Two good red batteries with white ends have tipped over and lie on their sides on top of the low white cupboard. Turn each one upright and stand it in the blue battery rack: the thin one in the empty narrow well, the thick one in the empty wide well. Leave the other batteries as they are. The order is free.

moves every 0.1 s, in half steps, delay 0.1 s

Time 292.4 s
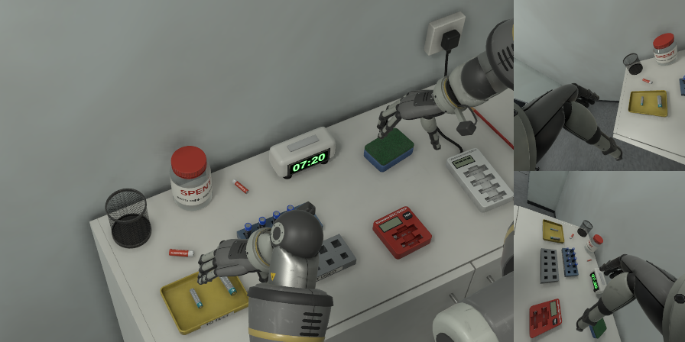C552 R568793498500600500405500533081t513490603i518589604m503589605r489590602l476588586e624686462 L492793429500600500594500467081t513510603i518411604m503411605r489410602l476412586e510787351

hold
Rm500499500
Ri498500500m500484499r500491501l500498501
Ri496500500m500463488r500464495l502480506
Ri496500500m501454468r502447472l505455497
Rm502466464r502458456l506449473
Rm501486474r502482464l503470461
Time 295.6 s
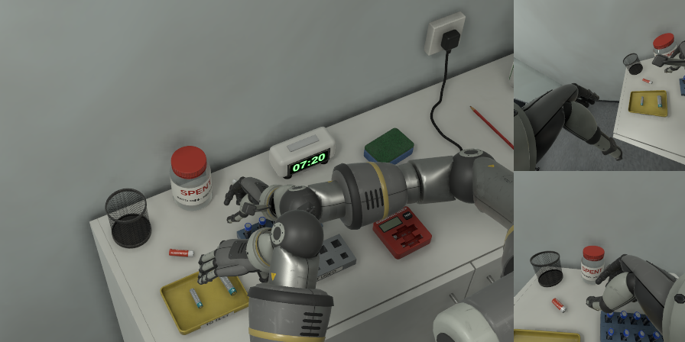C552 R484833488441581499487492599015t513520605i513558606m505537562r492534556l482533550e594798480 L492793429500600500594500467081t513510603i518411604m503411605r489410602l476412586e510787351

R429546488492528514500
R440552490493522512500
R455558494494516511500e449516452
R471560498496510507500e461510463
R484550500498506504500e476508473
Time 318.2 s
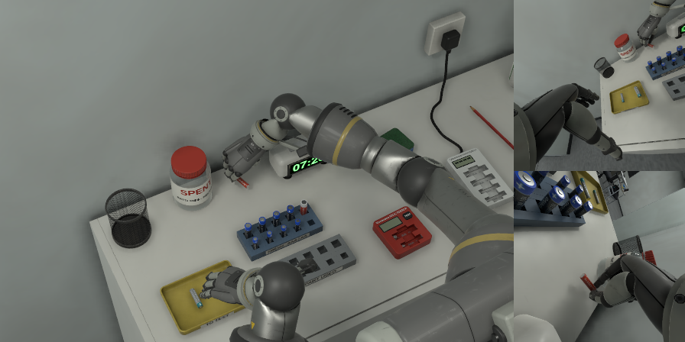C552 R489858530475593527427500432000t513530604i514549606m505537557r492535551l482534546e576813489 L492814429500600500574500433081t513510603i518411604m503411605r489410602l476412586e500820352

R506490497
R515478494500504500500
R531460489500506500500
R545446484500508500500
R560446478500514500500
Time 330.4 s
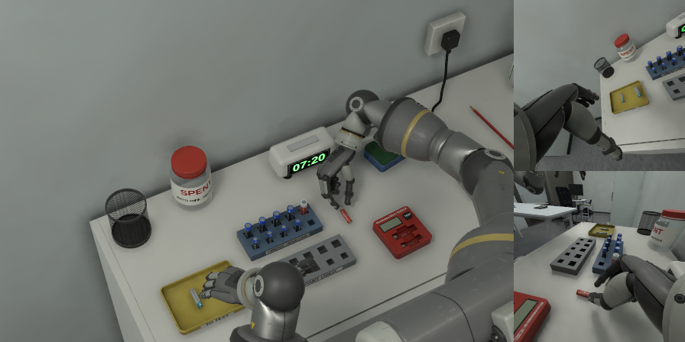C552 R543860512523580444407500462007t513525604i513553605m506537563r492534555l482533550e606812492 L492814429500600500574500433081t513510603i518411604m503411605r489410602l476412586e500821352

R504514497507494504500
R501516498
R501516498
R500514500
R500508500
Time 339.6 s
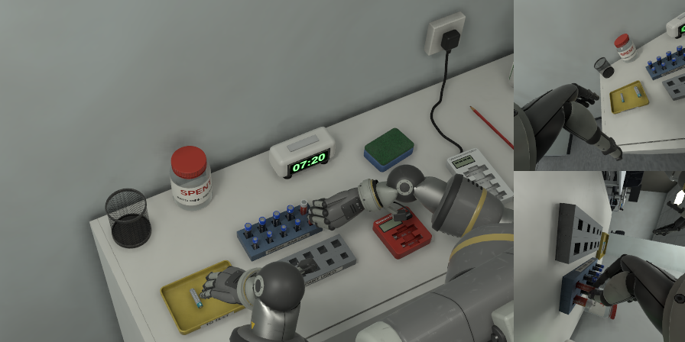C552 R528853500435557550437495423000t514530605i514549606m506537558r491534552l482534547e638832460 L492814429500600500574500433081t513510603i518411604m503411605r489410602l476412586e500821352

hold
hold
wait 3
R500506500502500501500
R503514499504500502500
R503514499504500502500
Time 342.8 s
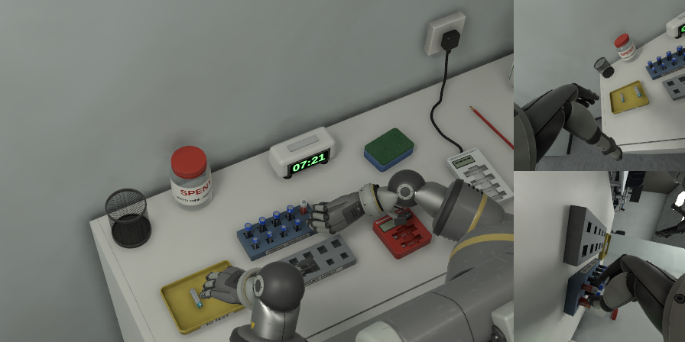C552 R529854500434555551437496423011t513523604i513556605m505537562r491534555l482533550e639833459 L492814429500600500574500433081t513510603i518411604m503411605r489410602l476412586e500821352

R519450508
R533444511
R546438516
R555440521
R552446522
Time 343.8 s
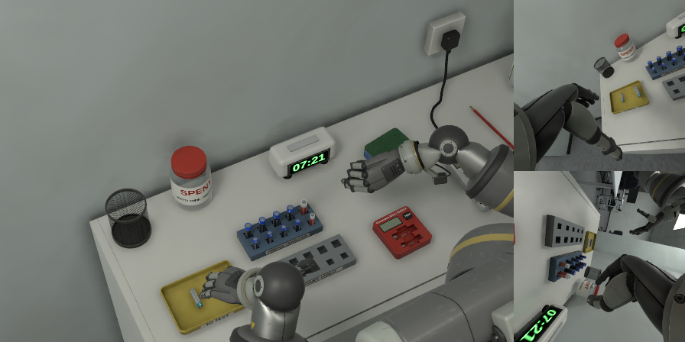C552 R546830507434555551437496423011t513523604i513556605m505537563r491534555l482533550e648824459 L492814429500600500574500433081t513510603i518411604m503411605r489410602l476412586e500821352

R502500501
hold
hold
hold
hold
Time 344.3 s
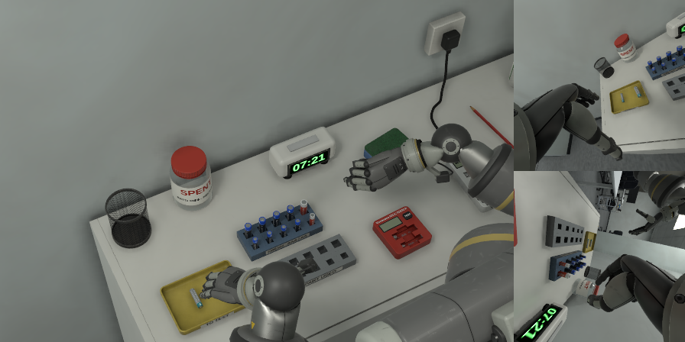C552 R547830507434555551437496423011t513523604i513556605m505537563r491534555l482533550e649824459 L492814429500600500574500433081t513510603i518411604m503411605r489410602l476412586e500821352

hold
hold
hold
hold
hold
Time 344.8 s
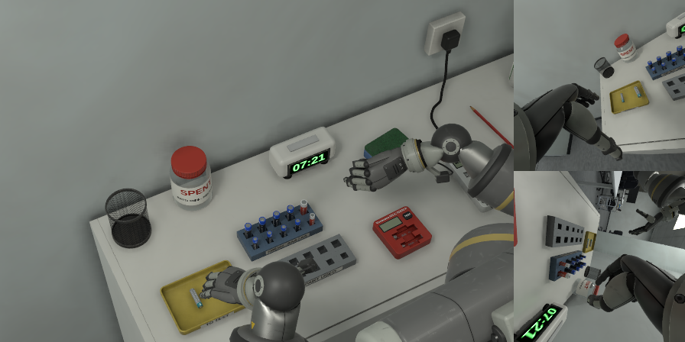C552 R547830507434555551437496423011t513523604i513556605m505537563r491534555l482533550e649824459 L492814429500600500574500433081t513510603i518411604m503411605r489410602l476412586e500821352

done
